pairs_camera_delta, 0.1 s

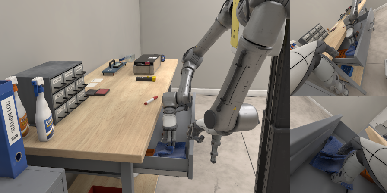R 132 236 1355, 1 98 18, -15 18 -97, 54, tips 13 16 134, 25 85 135, 6 86 136, -11 43 71. L 200 174 945, -10 85 52, 49 50 -71, 104, tips 9 10 133, 25 -111 135, 7 -112 135, -11 -44 71. Camera 688, -3 -95 -32

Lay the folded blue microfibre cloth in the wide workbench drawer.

R: position x=+1 y=+0 z=+3 grip=+1 thumb thumb_x=+0 thumb_y=+0 thumb_z=+0 index index_x=+0 index_y=-1 index_z=+0 middle middle_x=+0 middle_y=+1 middle_z=-1 ring ring_x=+0 ring_y=+0 ring_z=+0 | L: position x=+0 y=+0 z=+0 thumb thumb_x=+0 thumb_y=+0 thumb_z=+0 index index_x=+0 index_y=-1 index_z=+0 middle middle_x=+0 middle_y=+0 middle_z=+0 ring ring_x=+0 ring_y=+0 ring_z=+0
